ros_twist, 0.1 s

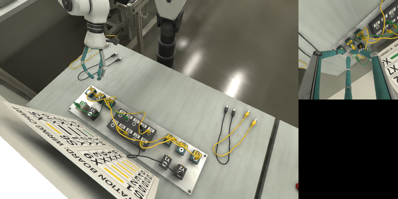R 523 -152 135, 45 -2 -89, 87 24 44, 22, tips 0 -22 199, 13 8 199, -13 8 199. Base. Camera 772 259 688, -40 -22 -89, -45 89 -2

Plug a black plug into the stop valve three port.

twist: {linear: {x: -0.091, y: -0.045, z: 0.019}, angular: {x: 0.13, y: 0.61, z: -0.31}}
gripper: {position: 0.022}
thumb: {thumb_x: 0.000, thumb_y: 0.000, thumb_z: 0.000}
index: {index_x: 0.000, index_y: 0.000, index_z: 0.000}
middle: {middle_x: 0.000, middle_y: 0.000, middle_z: 0.000}
cmd_vel: {linear: {x: 0.000, y: 0.000}, angular: {z: 0.00}}
